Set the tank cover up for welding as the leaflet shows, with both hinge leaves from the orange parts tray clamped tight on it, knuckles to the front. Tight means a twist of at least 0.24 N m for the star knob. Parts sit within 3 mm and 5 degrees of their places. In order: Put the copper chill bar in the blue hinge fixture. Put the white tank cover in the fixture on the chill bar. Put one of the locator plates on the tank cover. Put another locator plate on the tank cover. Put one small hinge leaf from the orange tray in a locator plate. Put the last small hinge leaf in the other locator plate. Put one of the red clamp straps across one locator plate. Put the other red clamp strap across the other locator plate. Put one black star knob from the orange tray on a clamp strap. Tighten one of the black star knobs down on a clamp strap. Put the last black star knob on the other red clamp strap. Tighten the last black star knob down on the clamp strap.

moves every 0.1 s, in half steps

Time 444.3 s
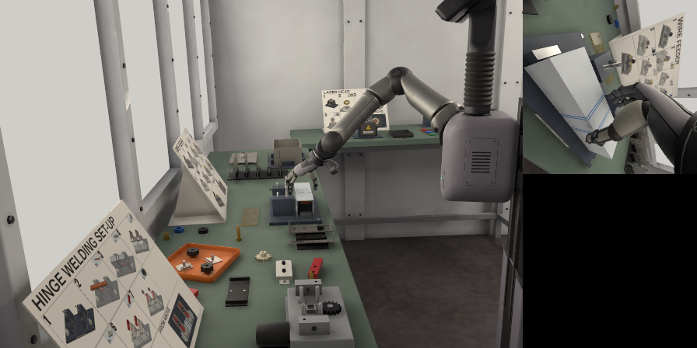C515 R531618647501592539400500501071t512498604i518581605m504581605r490581602e612530643

R501464498499496502500
hold
hold
hold
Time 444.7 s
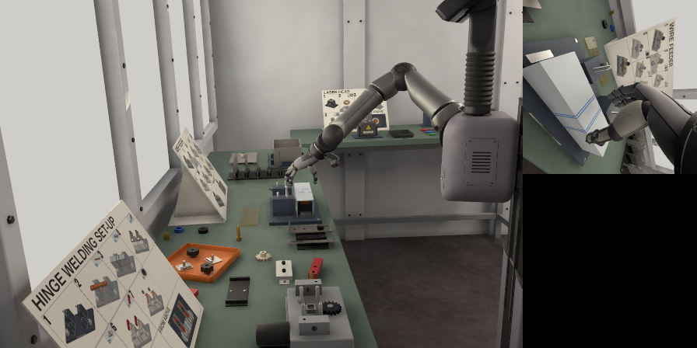C515 R531613647499592538400499499071t512498604i518581605m504581605r490581602e614527642

hold
hold
hold
R501500498
R500500500
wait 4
Rt500499500i500501500r500499500
Rt500497500i501504500m500503500r500485498
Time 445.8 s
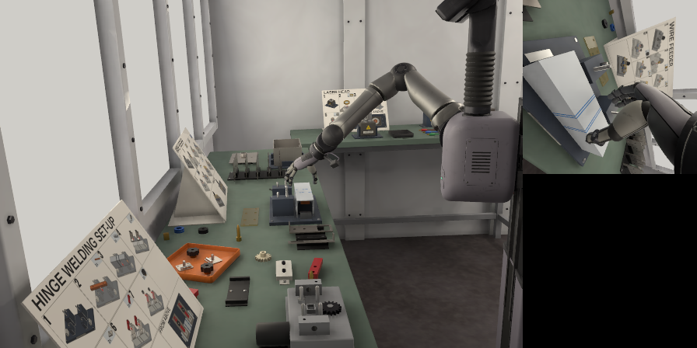C515 R531613647499592538400499499071t512497604i518581605m504581605r490581602e614527642

Rt500494500i502506500m501506500r501461484
Rt500493499i502506499m501508500r502456463
Ri501504499m501506500r501471458
Rr501490473
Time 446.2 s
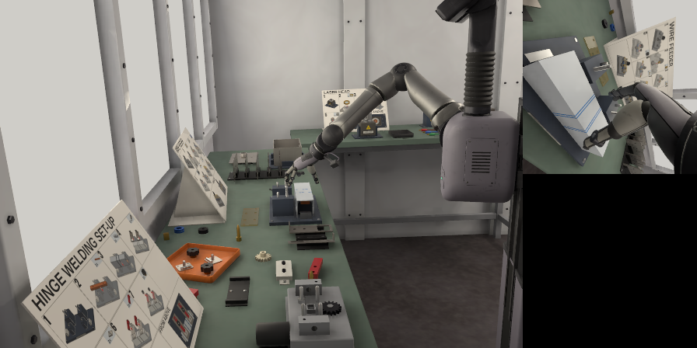C515 R531613647499592538400499499081t512490603i519587605m505588606r491534569e614527642

hold
Rr500500495
R501498498500498500500t500504501i500496500m501496499
R501490498498494499500t500511501i500488500m501488499
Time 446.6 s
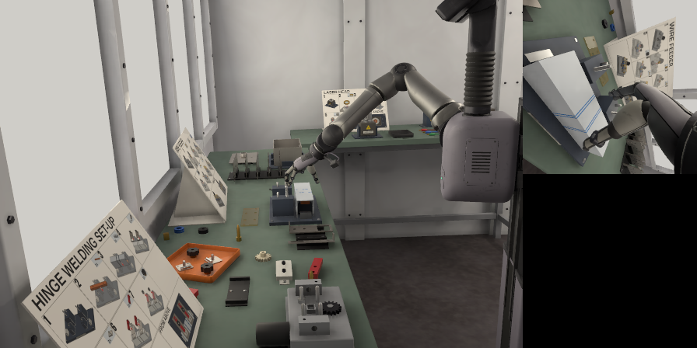C515 R531613647499592538400499498081t512490603i519586605m505588605r491534556e614527643

R501478498496488500500t500512501m500488500
R502462496493478501500t500513500m500487500
R505450496490470501500t500511500i501492499m500488500e532472492
R506448489490464501500t500512500i501488500m500488500e537480499
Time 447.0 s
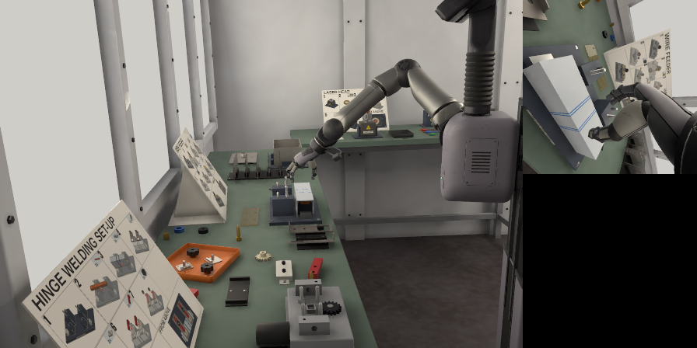C515 R531608647495594534401499487055t512506604i520574605m505572605r491534556e617524642

R505456482493462501500t500513500i500487500m500488500
R505470473494460499500t500511500i500488500m500488500
R506480467494460499500t500510500i500495500m500495500
R508488464495460497500t500503500i500495500m500495500
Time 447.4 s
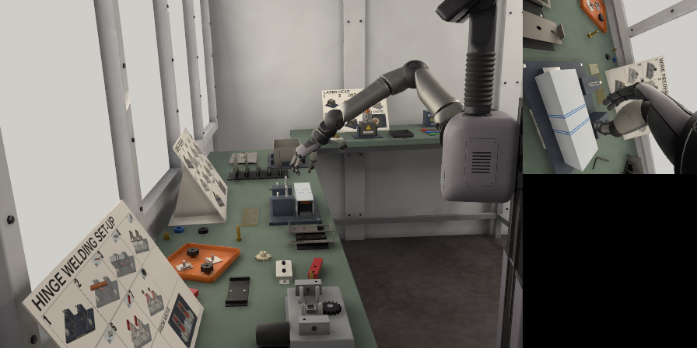C515 R532602643488595528406498465027t512519605i520559605m505559605r491534556e625527646

R509494462497460496500t500503500i500497500m500497500
R506496467499466497500t501503499
R507498474499476497500t502516495i499493498m500493497r500500498
R504498484498486499500t501505499i500498500m500498500r500500499
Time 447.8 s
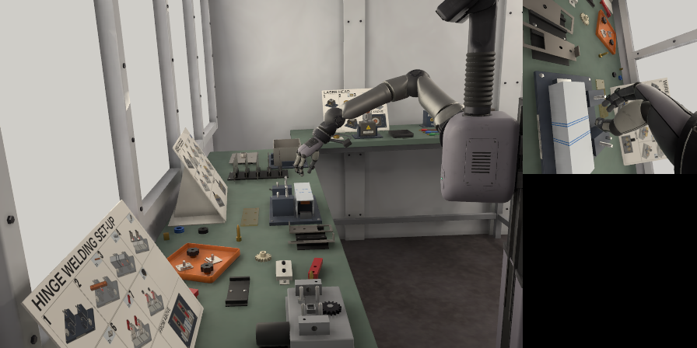C515 R533601638484596524416499446017t513525603i520555605m505555604r491534555e627534651

Rt501512497i499494499m500494498r500500498
Rt499493502i500503501m500503501r500500501
Rm500503501
hold
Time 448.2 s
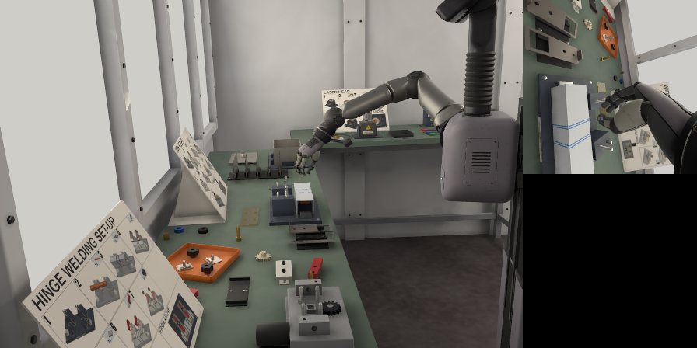C515 R533601637484596522417499444011t513529603i519553605m505553604r491534554e628535652

hold
R501498489500494500500
R505498478500486500500
R507498461499472502500
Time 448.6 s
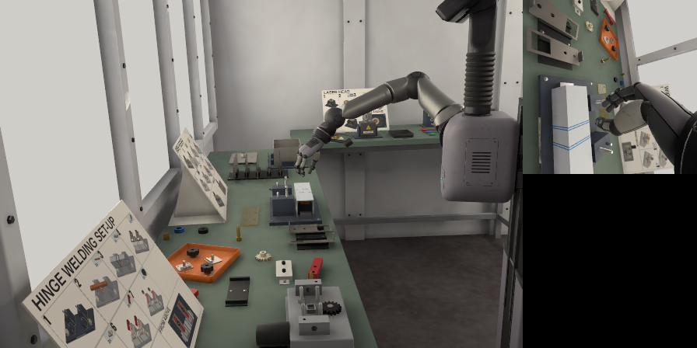C515 R533601635483596522419499441019t513524604i519556605m505555605r491534555e628536652

R512500448498462504500
R513498443498456504500
R513498441499456502500
R512498445502454501500
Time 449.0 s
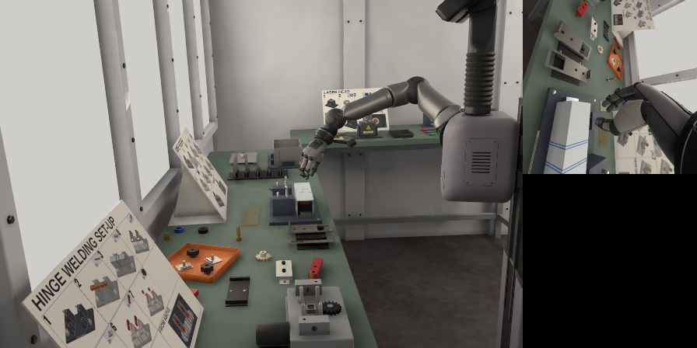C515 R535601626477596516436497424019t513523604i519556605m505555605r491534555e628540654

R511500449502454501500
R510500456504454500500
R509498457504454500500
R509498457504454500500
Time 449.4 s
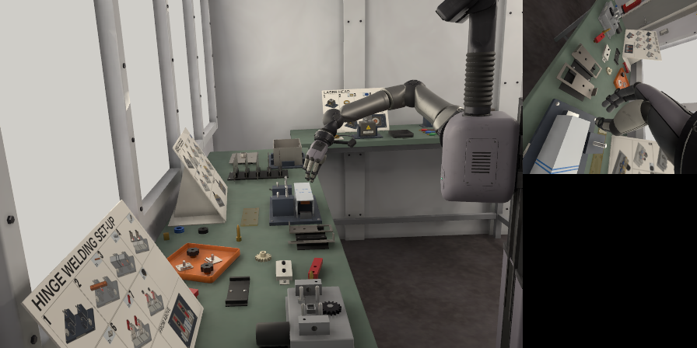C515 R536601619473596512456499410019t513523604i519556605m505555605r491534555e625543654

R509500457507454499500
R508500459507454499500
R508498459507456499500
R508498459507456499500
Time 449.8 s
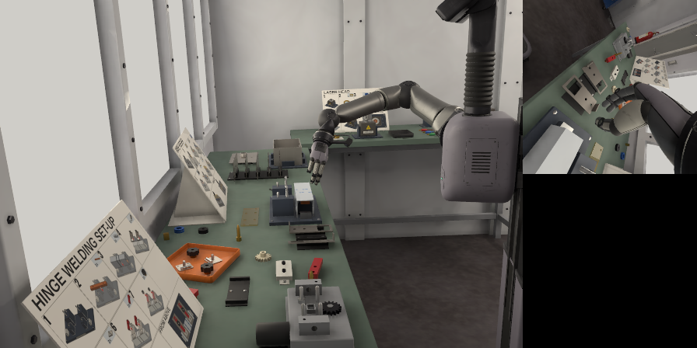C515 R538601611470595507486503401019t513523604i519556605m505555605r491534555e620543653

R508498459507454499500
R508500459507454499500
R508500459507454499500
R508498459508456498500
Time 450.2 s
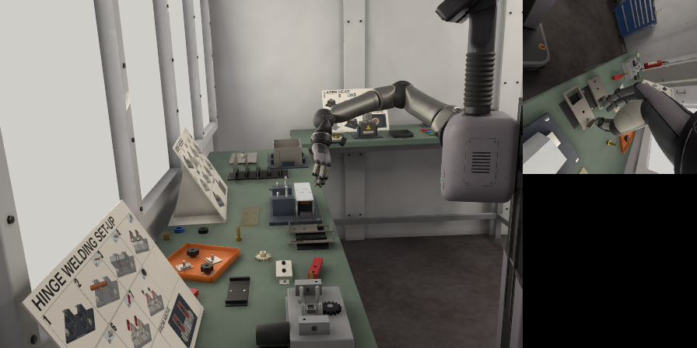C515 R539601604469595503514508401019t513523604i519556605m505555605r491534555e615542650

R508498459508456498500
R508498459507456499500
R508500459507454499500e462506482
R507500461505454498500e461504479
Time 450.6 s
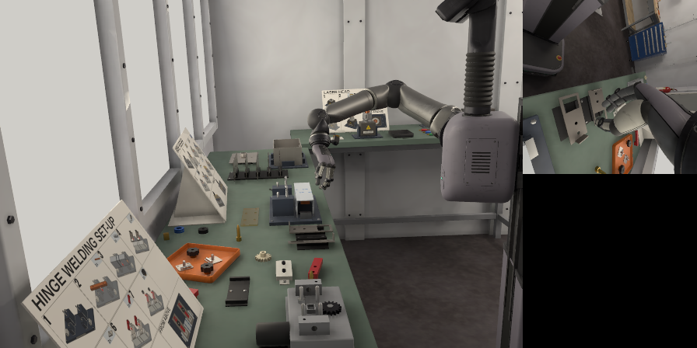C515 R541601597469595499540512409019t513523604i519556605m505555605r491534555e608542647

R507500461505454498500e460502476
R507500461505454498500
R508500459505454498500
R508504459503454499500
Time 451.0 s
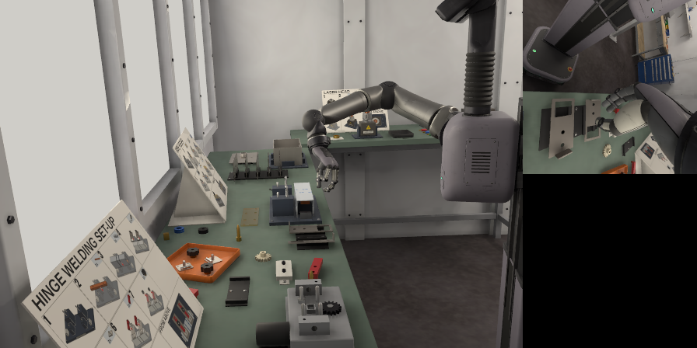C515 R542601590472596494564514425019t513523604i519556605m505555605r491534555e601542642

R508508459501454498500
R508514459500456500500
R508520459500456500500
R507528458499454502500
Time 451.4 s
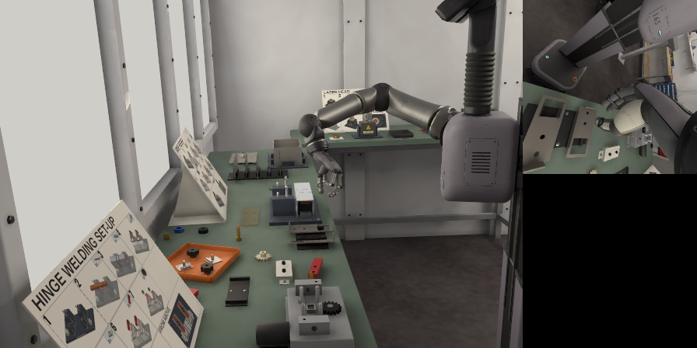C515 R543603584474596487580514442019t513523604i519556605m505555605r491534555e595543638

R508534459499454502500
R508542459496454503500
R508546459496454503500
R508550459495454504500
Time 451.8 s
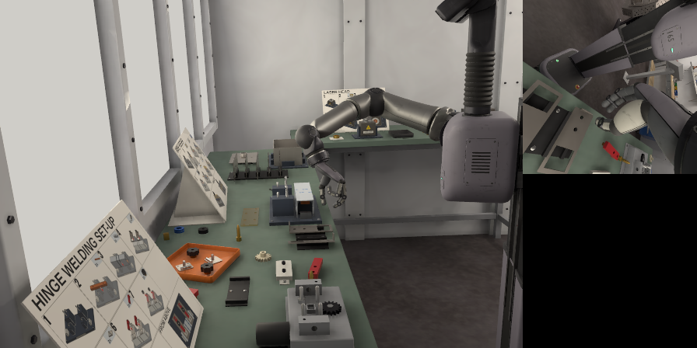C515 R545610576478595478594514470019t513523604i519556605m505555605r491534555e588546632

R507552461494458506500
R507550470495470504500
R503542481498482504500
R502528492499492502500
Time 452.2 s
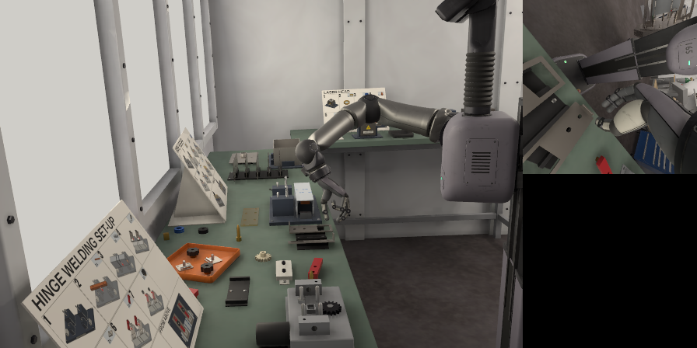C515 R546619571481594472598516489019t513523604i519556605m505555605r491534555e584550628

hold
hold
R501498498
hold
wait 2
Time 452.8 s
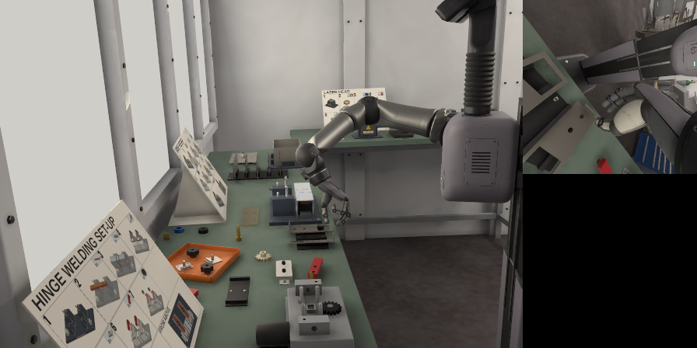C515 R546621570481594471598517491019t513523604i519556605m505555605r491534555e583551627

R504510505
R509526509501498498500e502518508
R508542507
R501548498
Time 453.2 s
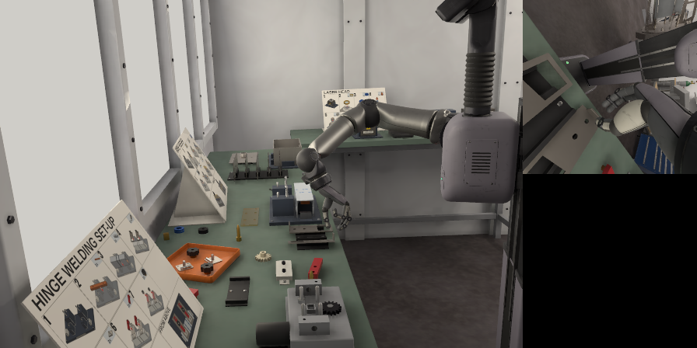C515 R547626572482594471598516491019t513523604i519556605m505555605r491534555e583554628

R498544492
R497534489
R498520492
R500508496
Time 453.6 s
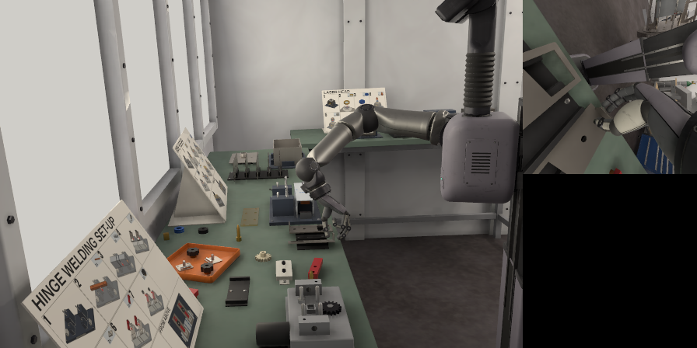C515 R546631570482594471598516491019t513523604i519556605m505555605r491534555e582557626

hold
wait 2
Rt500503500i500496500m500496500
Rt500504500
Ri500495500m500495500
